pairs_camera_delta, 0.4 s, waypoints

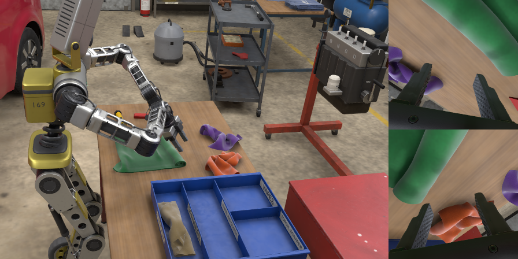R -52 65 2017, 46 74 49, 29 -65 70, 59. L -114 -23 2163, 44 69 58, -68 -17 72, 59. Base. Camera 1130, 7 -87 -49

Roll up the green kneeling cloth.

R: position x=-4 y=-2 z=-8 rotation rx=+4.8 ry=+4.7 rz=+17.8 grip=-4 | L: position x=-12 y=-6 z=+0 rotation rx=-10.4 ry=-16.0 rz=+1.7 grip=-4 | base forward=+0 left=+0 turn_left=+0.0
